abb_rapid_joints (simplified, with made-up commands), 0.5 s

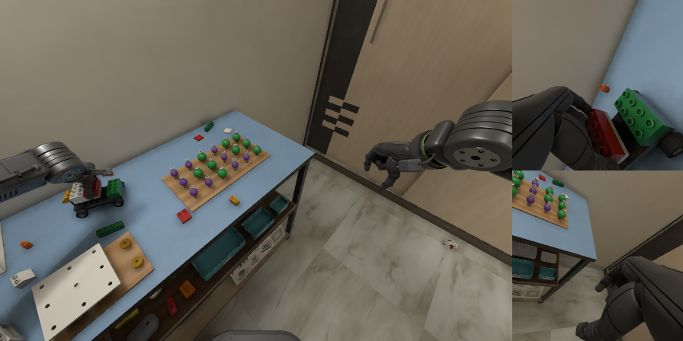R joints 119 81 -107 134 75 -69 46, 431 -273 198, 0 0 -100, 98 17 0, 30, tips 13 10 105, 12 69 105, 5 36 63, -8 34 55, -18 33 50. L joints 103 77 -119 101 49 -62 59, 507 490 68, -10 23 -97, -91 -42 0, 39, tips 9 -3 104, 11 -73 105, 5 -37 53, -8 -36 47, -19 -35 43. Torso joints 634. Base. Head 0 46. Camera 130 -3 526, 70 0 -72, 0 -100 0
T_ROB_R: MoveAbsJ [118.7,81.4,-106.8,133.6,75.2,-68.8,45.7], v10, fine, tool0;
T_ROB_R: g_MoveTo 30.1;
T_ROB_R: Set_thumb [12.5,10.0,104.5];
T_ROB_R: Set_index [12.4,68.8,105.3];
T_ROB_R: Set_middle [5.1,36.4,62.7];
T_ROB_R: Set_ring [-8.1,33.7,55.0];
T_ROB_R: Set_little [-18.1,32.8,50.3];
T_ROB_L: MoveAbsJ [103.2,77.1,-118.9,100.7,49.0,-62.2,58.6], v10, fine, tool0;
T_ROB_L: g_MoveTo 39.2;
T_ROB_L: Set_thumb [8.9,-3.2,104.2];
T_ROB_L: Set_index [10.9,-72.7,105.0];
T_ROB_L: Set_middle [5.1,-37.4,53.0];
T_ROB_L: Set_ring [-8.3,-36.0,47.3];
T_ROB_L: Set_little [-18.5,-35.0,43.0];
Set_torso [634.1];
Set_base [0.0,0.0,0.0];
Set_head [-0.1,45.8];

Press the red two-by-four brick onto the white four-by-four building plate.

T_ROB_R: MoveAbsJ [118.7,81.3,-106.8,133.6,75.3,-68.9,45.7], v10, fine, tool0;
T_ROB_R: g_MoveTo 30.2;
T_ROB_R: Set_thumb [12.2,9.8,104.5];
T_ROB_R: Set_index [12.4,68.9,105.3];
T_ROB_R: Set_middle [5.1,36.4,62.9];
T_ROB_R: Set_ring [-8.1,33.8,54.5];
T_ROB_R: Set_little [-18.0,32.8,50.4];
T_ROB_L: MoveAbsJ [102.5,77.6,-119.3,100.4,48.8,-61.2,58.5], v20, fine, tool0;
T_ROB_L: g_MoveTo 44.3;
T_ROB_L: Set_thumb [8.4,0.9,104.0];
T_ROB_L: Set_index [9.9,-76.8,104.8];
T_ROB_L: Set_ring [-8.3,-36.2,47.2];
T_ROB_L: Set_little [-18.3,-35.0,43.1];
Set_base [-0.1,0.1,0.0];
